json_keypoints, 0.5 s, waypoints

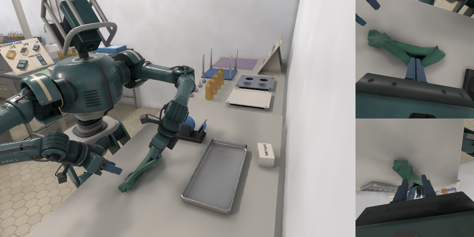R 384 -179 948, 13 65 -75, -99 13 -6, 35. L 435 -39 938, -43 -12 -89, -27 96 0, 2. Base. Camera 933 -485 1440, -57 67 -48, 77 63 -5
{"right": {"points": [368.0, -256.8, 1038.2, 411.1, -182.4, 950.0, 356.5, -175.2, 946.7]}, "left": {"points": [486.7, -24.7, 1044.9, 432.1, -28.6, 937.6, 437.9, -49.4, 937.6]}, "base": [0.0, 0.0, 0.000]}

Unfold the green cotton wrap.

{"right": {"points": [393.1, -256.9, 1048.7, 420.1, -185.8, 952.4, 368.0, -187.9, 950.3]}, "left": {"points": [516.3, -16.8, 1026.0, 448.5, -23.4, 926.5, 454.7, -45.8, 926.5]}}
